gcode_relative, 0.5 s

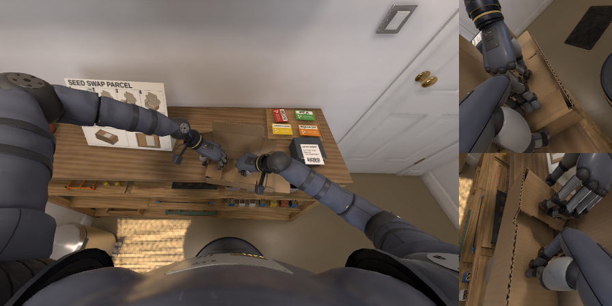R 441 -62 835, 12 -3 -99, 48 88 3, 0, tips 13 53 121, 20 41 121, 6 53 124, -13 51 122, -28 53 110. L 453 70 875, 1 3 -100, 14 99 3, 34, tips 16 -21 124, 20 -69 124, 4 -71 124, -12 -73 121, -27 -75 109. Base. Head 0 56. Camera 118 1 1466, 56 0 -83, 0 -100 0

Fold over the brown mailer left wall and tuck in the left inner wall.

T2 G91 G1 X0.4 Y2.3 Z-6.1 A6.5 B-1.1 C-0.1 S6.8
T2 M100 (thumb) 0.6 -14.9 -4.1
T2 M100 (index) 0.1 5.9 -0.7
T2 M100 (middle) 0.0 1.0 0.9
T2 M100 (ring) 0.0 5.0 0.0
T2 M100 (little) -0.1 5.0 0.0
